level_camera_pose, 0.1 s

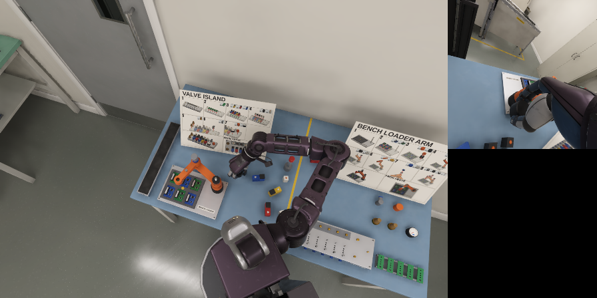R 26 1108 384, 0 100 0, -86 0 -51, 25, tips 13 19 104, 20 56 106, 5 58 105, -8 36 47, -18 35 42. Base. Camera 2076, -3 91 41, 100 3 0
R506777346500600500414500449025t500500500i500500500m500500500r500500500l500500500 B500500500

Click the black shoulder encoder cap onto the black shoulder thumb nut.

R497769343500600500408500460010t502526491i499488496m500486495l500499500
